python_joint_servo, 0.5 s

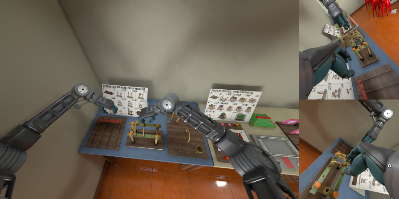R joints 66 22 -70 85 89 -65 -38, 528 51 298, 3 4 -100, -4 100 4, 24, tips 15 27 124, 24 66 125, 6 66 125, -10 40 66. L joints 65 53 -66 75 109 -76 -71, 580 307 282, 0 0 -100, -10 100 0, 36, tips 15 -21 125, 24 -72 125, 6 -72 125, -10 -40 66. Torso joints 444. Base. Camera 237 7 855, 64 6 -76, 9 -100 0
right.servo_j([1.152, 0.377, -1.215, 1.481, 1.549, -1.136, -0.671])
right.gripper.move(0.024)
right.move_thumb(0.015, 0.027, 0.124)
right.move_index(0.024, 0.066, 0.125)
right.move_middle(0.006, 0.066, 0.125)
right.move_ring(-0.010, 0.040, 0.066)
left.servo_j([1.135, 0.932, -1.149, 1.302, 1.910, -1.324, -1.238])
left.gripper.move(0.036)
left.move_thumb(0.015, -0.021, 0.125)
left.move_index(0.024, -0.072, 0.125)
left.move_middle(0.006, -0.072, 0.125)
left.move_ring(-0.010, -0.040, 0.066)
torso.move(0.444)
base.move(0.000, 0.000, 0.000)

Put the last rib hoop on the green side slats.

right.servo_j([1.038, 0.582, -1.161, 1.497, 1.619, -1.149, -0.885])
right.move_index(0.023, 0.067, 0.125)
left.move_index(0.024, -0.073, 0.125)
left.move_ring(-0.010, -0.040, 0.065)
